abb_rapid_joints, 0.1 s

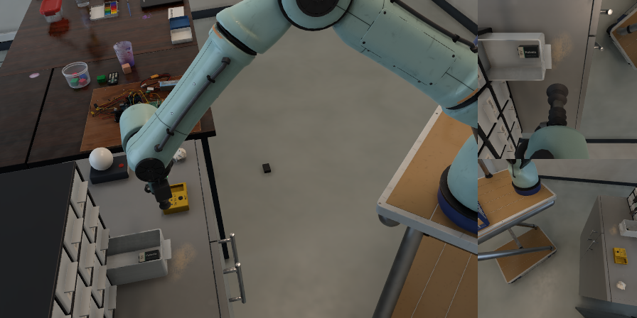R joints 63 48 16 90 -18 44 -98, 591 -599 175, 0 -1 -100, -85 53 0, 40. Camera 981 -50 858, -57 -49 -66, -58 81 -9
MoveAbsJ [63.0,48.1,16.1,89.6,-17.5,44.4,-97.8], vmax, fine, tool0;
g_MoveTo 40.0;

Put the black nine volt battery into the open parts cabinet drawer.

Stop;
